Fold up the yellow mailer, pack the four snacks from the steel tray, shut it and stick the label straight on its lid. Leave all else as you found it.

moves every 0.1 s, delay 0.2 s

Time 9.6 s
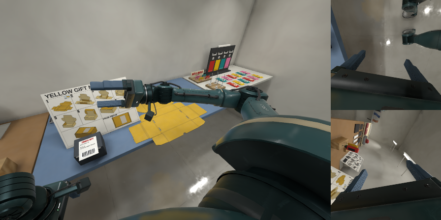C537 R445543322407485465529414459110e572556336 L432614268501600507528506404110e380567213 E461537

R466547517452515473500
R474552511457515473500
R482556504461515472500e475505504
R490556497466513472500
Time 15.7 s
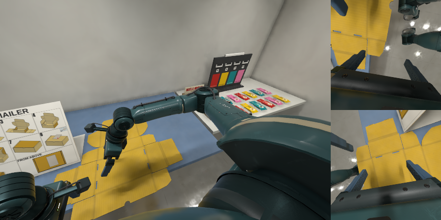C537 R437610314452586482467502595110e535558341 L432614267501600507528506404110e378567212 E461537

B504472506
B504473506
B504475505
B503477504
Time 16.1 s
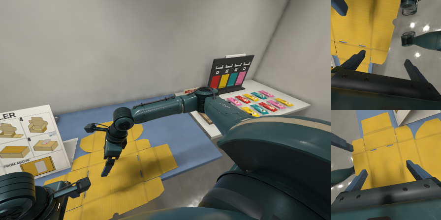C537 R437610314452586482467502595110e536558341 L432614267501600507528506404110e379567212 E461537

B503480504
B503482504
B503484504
B502485503
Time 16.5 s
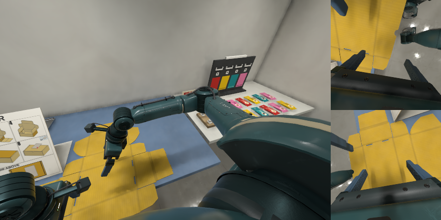C537 R437610314452586482467502595110e536558342 L432614268501600507528506404110e379567213 E461537

B501488502
B501490502
B501493501
B501495501
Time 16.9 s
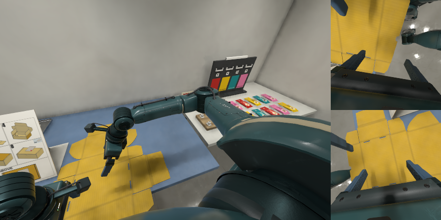C537 R437610314452586482467502595110e536558342 L432614267500600507528506404110e379567213 E461537

hold
hold
hold
E510502
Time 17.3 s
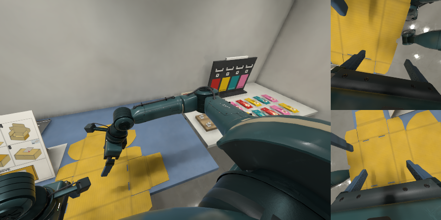C537 R437610314452586482467502595110e536558343 L432614267501600507528506404110e380567213 E461537

E535507
E568514
E598520
E614523
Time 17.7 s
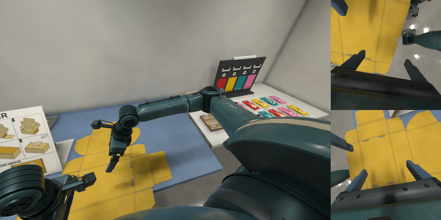C538 R443610319451586485475502597110e545558340 L435613273501600507521506402110e379566222 E466538

E612523
E590519
E555511
hold
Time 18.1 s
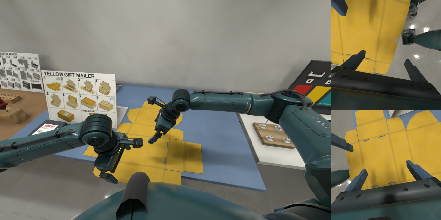C543 R490607335449586509520502598110e590556309 L462611297504600506476506403110e389564277 E492543

hold
hold
hold
hold
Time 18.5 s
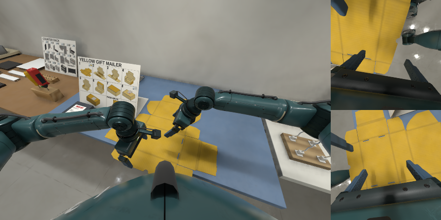C545 R504607335451586516533502594110e600555296 L471611302505600505463506407110e396564292 E500545

hold
R497505502500500500485 L501502500
R493511503500500500470 L502505499501500500500
R491514504 L503507499
R491513504500500500470 L503506499501500499500
R492513505 L503505499
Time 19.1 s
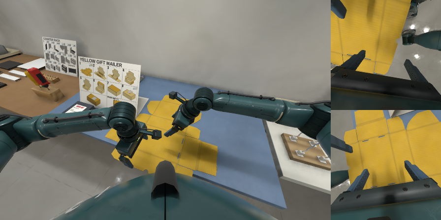C545 R503609336451586515533502594096e598557296 L472612302505600505463507407110e397564292 E500545

R492513505500499500473 L502506499501500500500
R492512505 L502506499
R491513504500500500476 L502506499501500500497
R491513504 L502506499
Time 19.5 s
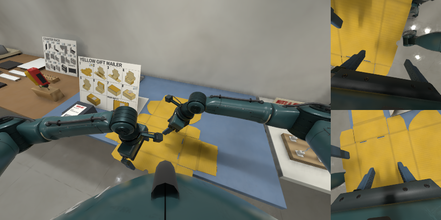C545 R499615338451586515533502595060e594560298 L473614301505600507463508408110e397566291 E500545

R492515504 L503506499501500499500
R495524503 L503506499
R498533501 L502506500501500500500
R500530501 L502506500501499500500
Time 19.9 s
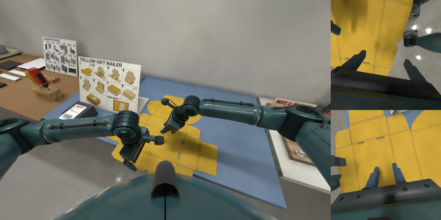C545 R495621340451586515533502595036e590563299 L474617301506600508463510408107e398567291 E500545

R500520500 L502506499501499500500
R500510500500500500500 L502506499501500500503
R501507499 L503506499501500500500
R506507497 L503506500501500499495
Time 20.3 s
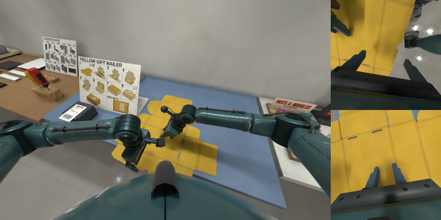C545 R495631340450585515532502595036e588568298 L475620301506599509464511407107e399569291 E500545

R512507495e510498496 L503506500501500499494
R518507493 L502506500
R519507493 L502506499501500500500
R513507495
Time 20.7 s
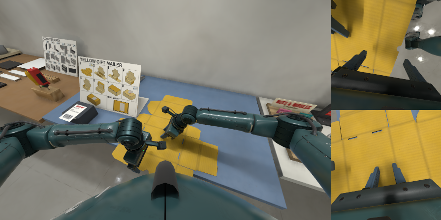C545 R496631340449585516532502595036e590568297 L476622300507599511464513408104e400570291 E500545

L501501500
hold
hold
hold
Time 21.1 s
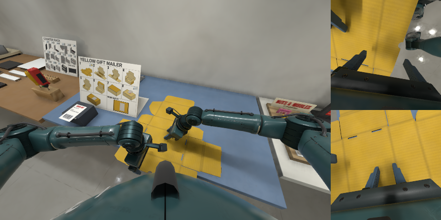C545 R500631339449585516533502595036e593567296 L477624300507599512464514408104e400571291 E500545

hold
L501513502
L502525503
L502526503
L501520504
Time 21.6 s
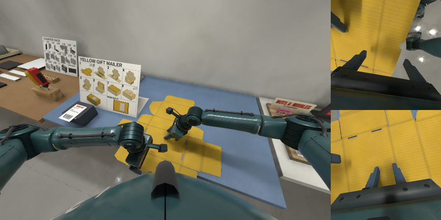C545 R500631338449585516532502595036e593567296 L477627301506599512464513408104e400572290 E500545

L502511506
L503503508
L503499508
L502498505
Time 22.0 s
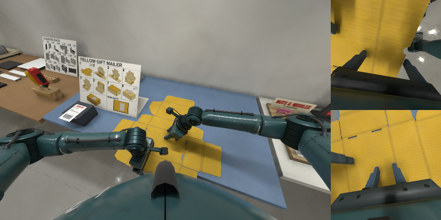C545 R500631338449585516532502595036e593567296 L478634303506599512464513408104e401575289 E500545

L502494504
R503507498 L501490504
L502486504
L502484506
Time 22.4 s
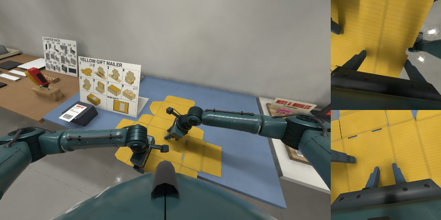C545 R500631339450585516533502595036e593567296 L478633304506599511463513408105e402575290 E500545

L503482508
L504481510
L505481512
L506483515500499499492
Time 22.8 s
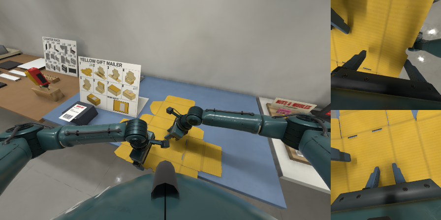C545 R500631339450585516533502594035e593567296 L479627305506599511463513408106e402572292 E500545

L508485520496499497500
L510487526491500494485
L510493529489500490500
L508497528490500486484
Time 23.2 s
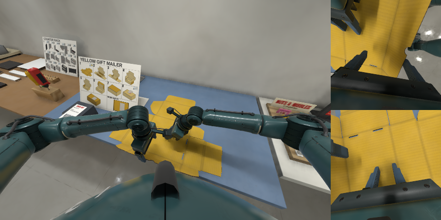C545 R501631339450585516533502594035e594567296 L481620311508599506464509407096e404569295 E500545

L507501525492500483500
L506504523493500483479
L505508520495500486500
L505512517498500490477
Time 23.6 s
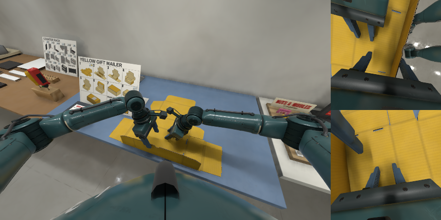C545 R501631339450585516533502594035e593567296 L485619321529595491464502407072e404569295 E500545

L504518514499500494500
L503522511500500497480
L501518505
L499513501502499500488
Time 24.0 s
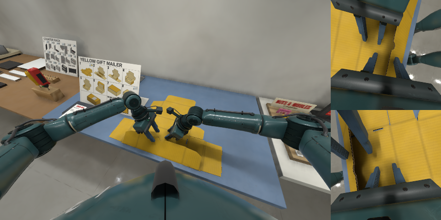C545 R501631339450585516533502594035e594567296 L486623327541590485464501407044e405573293 E500545

L496501493
L494490485503499500487
L491487476e479493490
L489490471501500500490
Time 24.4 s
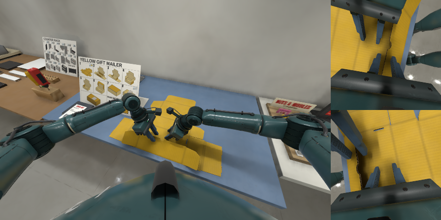C545 R501631338450585516533502595035e593567296 L485623324541590486464501407024e404574292 E500545

L485500471
L483509473
L488509483
hold
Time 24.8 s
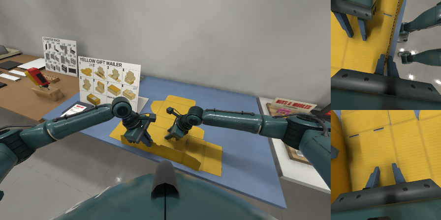C545 R501631338450585516533502595035e593567296 L480620313541591487465503407009e395572287 E500545

L499501500
L500501500500500500491
hold
L500500501
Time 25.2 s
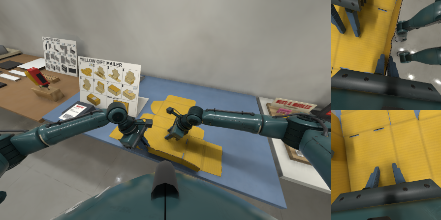C545 R501631338450585516533502595035e593567296 L478622310541590487464503407009e392572283 E500545

hold
hold
hold
R514488501498501500500
R529470504496504502500
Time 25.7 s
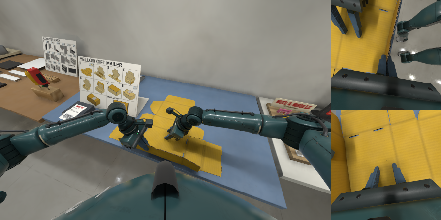C545 R501631338450585515532502595035e593567296 L478622311541590489464504407003e392572283 E500545

R539462512492511508500
R544471516485517512500 L500500499499500500500
R546480521481522516500 L499499500498500497500
R547484524479524517500 L499496501498500494500
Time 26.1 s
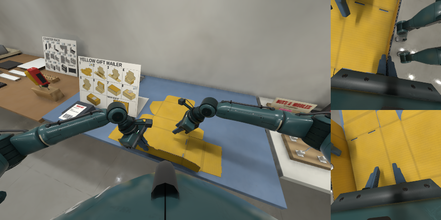C545 R513620341445583513542513590036e602562292 L478622310541590488465503407003e392572283 E500545

R548486524479525518500e518497481 L499495501498500493500
R548486524479525518500 L499495501498500493500
R547488524479525518500 L499496500497500493500
R545492526479525518500 L500496500497500493500
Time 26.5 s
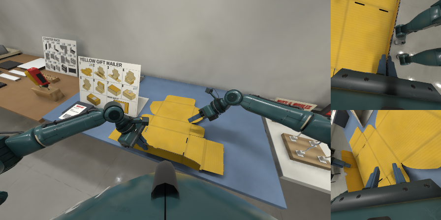C545 R534614351430571512561550561036e612561282 L478620310547587485465503407003e390572281 E500545

R541503529479525518500 L500497500
R537514532479525518500
R533525535479525518500
R527529534481523516500
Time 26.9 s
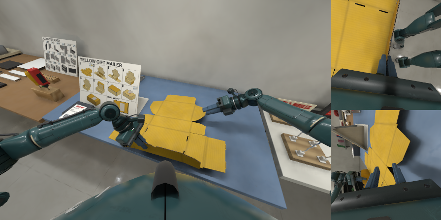C545 R553614362419555520558579517036e614563279 L477619310553583483465504406003e388572279 E500545

R509524524488514510500
R490514514496505503503
R480508509
R479508507500501499487
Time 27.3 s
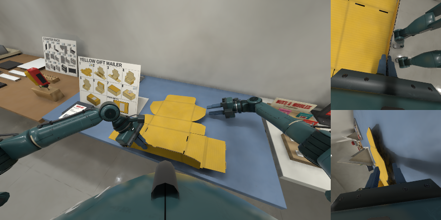C545 R561624373416545530542590485037e604571285 L477619310553583483465503406003e388572279 E500545

R479507507e490501507
R480505506e491500508
R487502504
R496502501500500500474
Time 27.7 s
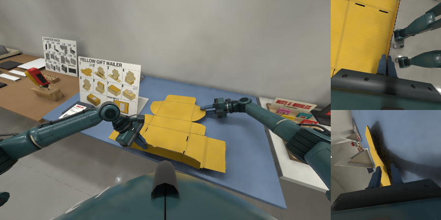C545 R552627376416545531542589484026e599573289 L477619310553583483465503406003e388572279 E500545

hold
hold
hold
L499500500499499499500
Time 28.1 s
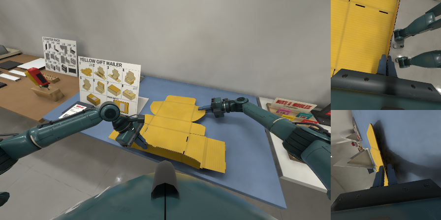C545 R550627377416545531542590484007e597573290 L477619310553583483465504407003e388572279 E500545

hold
hold
hold
R502495498507499498500 L500502500500499502500
R502488496514499498500 L501504500501499505500
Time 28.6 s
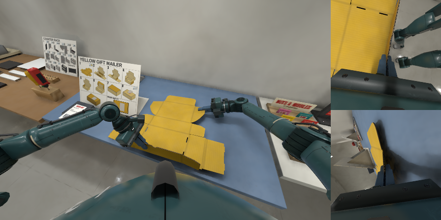C545 R550627377416544531541590485002e597573290 L478619310553583483465504407003e388572279 E500545

R502484494516499499500 L501505500502499507500
R501483493516499499500 L500505500502499507500
R501483493517498499500 L500505501502499507500
R501482493518497499500 L501505500503499507500
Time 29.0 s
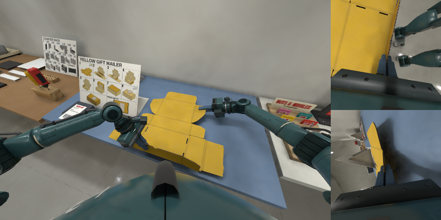C545 R550623376416540537542591498002e603574284 L478620310549586484464503407003e389572280 E500545

R499478489520496499500 L500503500502499505500
R497474485523495500500
R495473482524494500500
R494473481524493500500
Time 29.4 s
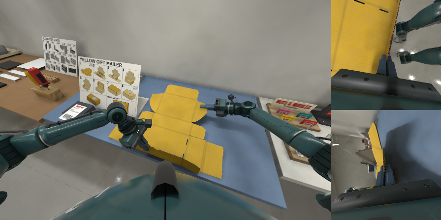C545 R550615373416529545543587523002e609576276 L478622310542590487463503407003e392572282 E500545

R492475478524492499500e502515478
R490477474524492498500e500516478
R489480472523492497500
R488482470522491497500
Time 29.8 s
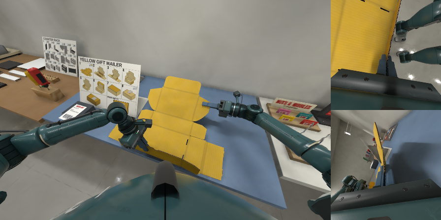C545 R548602366413513547540573555002e612580267 L478622310541590486463502407003e392572283 E500545

R487484468522491496500
R487485466522491496500
R487488465522492495500
R487491465522493494500
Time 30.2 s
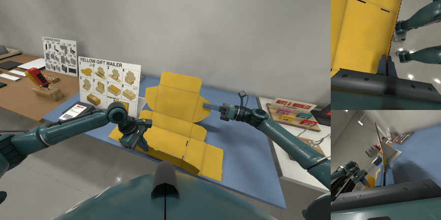C545 R544593355409502542538547580002e613584257 L478622309541590485463502407003e392572283 E500545

R486493465522494493500e505502480
R488494467521495494500e505500481
R492496479513496497500e502501488
Re499502496
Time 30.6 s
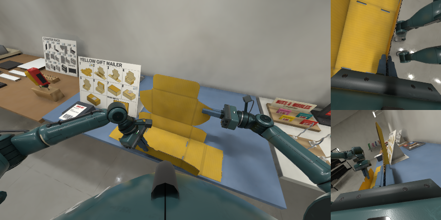C545 R538588340406499534533514593002e615586249 L478622310541590486463502407003e392572283 E500545

R500500499500499501500 L501501502
R500500500
hold
R500500500500499501514
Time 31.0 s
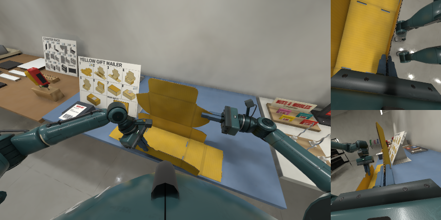C545 R536587335405499531531502595002e616585245 L478622310541590486463502407003e392572283 E500545

R500500500500499501510
hold
R500500500500500501500
R498500500499500499500
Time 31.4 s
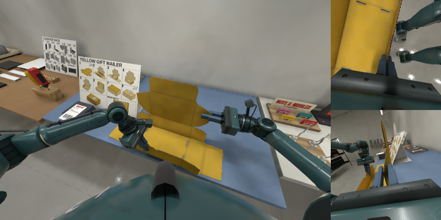C545 R536587335405499530530502595013e616585246 L478622310541590486463503407003e392572283 E500545

R491500500495501489500
R484499501492502478500
R480498502491503474500
R479500503490502474503
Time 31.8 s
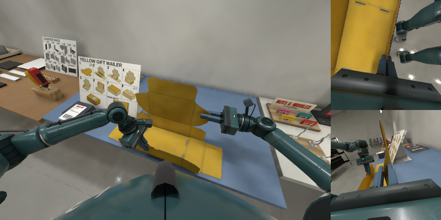C545 R535587335405505531531503595013e618583247 L478622310541590487464503407003e392572283 E500545

R477501506490501475500
R476502510491501476500
R483502508494501484500
R494501504497501493487
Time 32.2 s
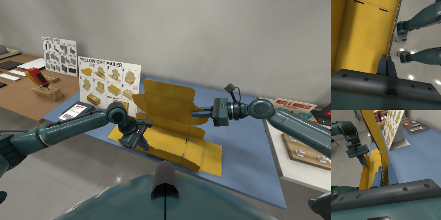C545 R525587337415544530535503594013e622567263 L478622310541590487465503406003e392572283 E500545

hold
hold
hold
hold
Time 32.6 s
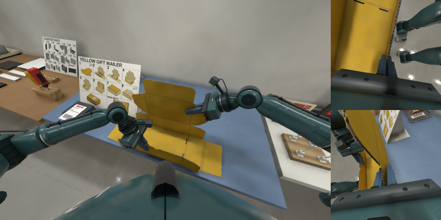C545 R521587339423558528536503593005e618566271 L478622310541590487464503407003e392572283 E500545

R498502499499500500500
R499504499498500499500
R499504499
R499503499498501499500
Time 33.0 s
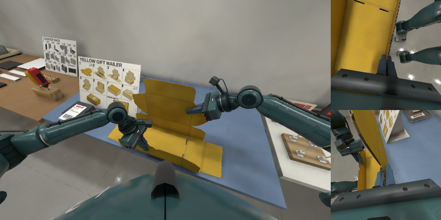C545 R521588339424558528536502593003e618566271 L478622310541590486464502407003e392572283 E500545

hold
hold
R500501499498497500500 L505500495501495501500
R501500499498493500500 L509500490501492501500
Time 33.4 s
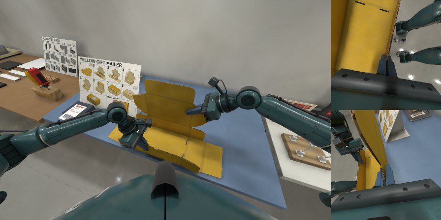C545 R521588339424559528536502593003e618566271 L478622310541590486464502407003e392572283 E500545

R501499499498492500500 L511499487501490501500
R500498499499492500500 L510499488500491500500
R500500499 L507500493500494500500
R500502499 L503501498
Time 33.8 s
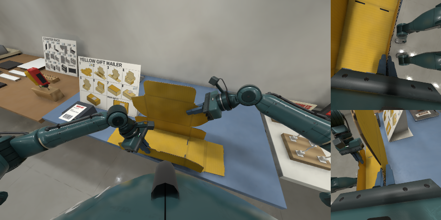C545 R522588339422559521528503596003e617566272 L481622306542590490472502404003e392573282 E500545

hold
L501501501
hold
hold
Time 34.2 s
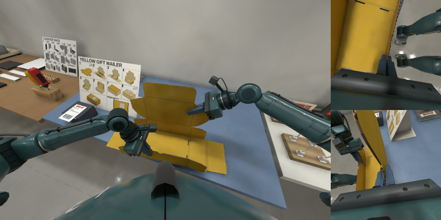C545 R522588339421559518524502597003e617566273 L482622304542590492476502403003e392574282 E500545

L501501501501498500519
hold
hold
hold
hold
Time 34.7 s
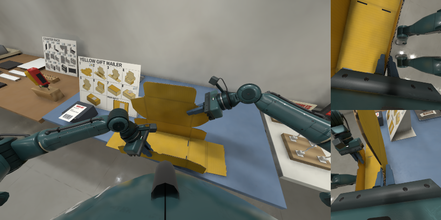C545 R522589339421559518524503597003e617566273 L483622304542591493477503403013e392574281 E500545

hold
L494488502498498500500
L482467507496495500500
L472461514491485500496
